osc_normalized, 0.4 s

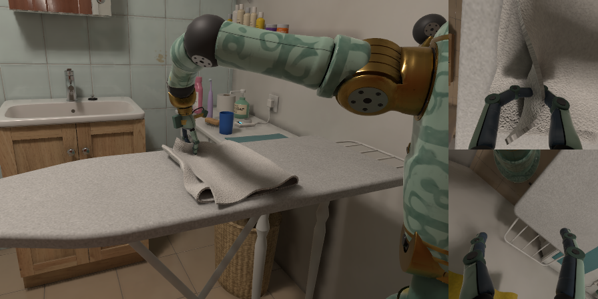R 352 45 1054, 0 0 -100, 0 100 0, 83, tips 0 -50 96, 0 49 97. L 215 558 906, 12 -13 -98, -54 -84 5, 0, tips 0 15 99, 0 6 84. Camera -543 208 1195, 89 31 -33, 34 -94 5

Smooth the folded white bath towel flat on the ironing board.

[0.000, 0.000, 0.000, 0.000, 0.000, 0.000, -1.00, 0.000, 0.000, 0.000, 0.000, 0.000, 0.000, 0.077, 0.076, 0.013, -0.099, 0.066, -0.001, 1.00, 0.000, 0.000, 0.000, 0.000, 0.000, 0.000]
